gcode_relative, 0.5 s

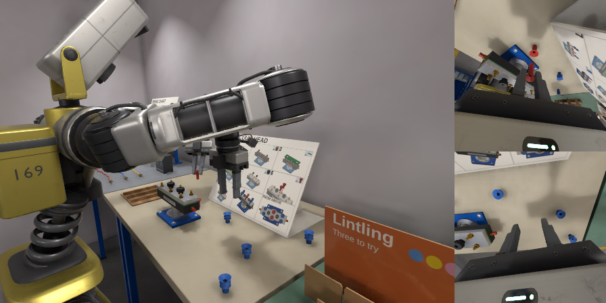R 360 -188 148, 0 1 -100, -2 -100 -1, 44. L 474 98 135, -42 -25 -87, 51 -86 0, 17. Base. Camera -137 -681 405, 70 69 -20, 70 -71 -5

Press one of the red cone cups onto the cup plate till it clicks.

T1 G91 G1 X18.8 Y-122.3 Z-15.8 A-0.4 B0.2 C49.3 S44.3
T2 G91 G1 X-93.9 Y-33.6 Z27.1 A-0.1 B0.5 C-35.5 S0.2
